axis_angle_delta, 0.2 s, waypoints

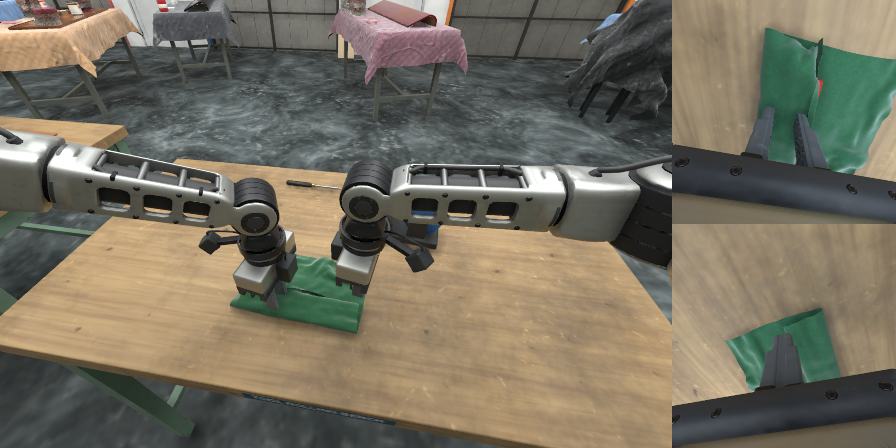R 410 -23 909, 1 0 -100, -96 30 -1, 0. L 409 126 878, 0 0 -100, 96 -28 0, 24. Base. Camera 123 4 1325, 73 3 -68, 5 -100 0

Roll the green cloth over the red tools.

right position: -0.1 0.0 0.0
left position: -0.5 0.1 -0.1; rotation: 0.42 0.91 0.02 0.1; gripper: 2.4
base: 0.0 0.0 0.0
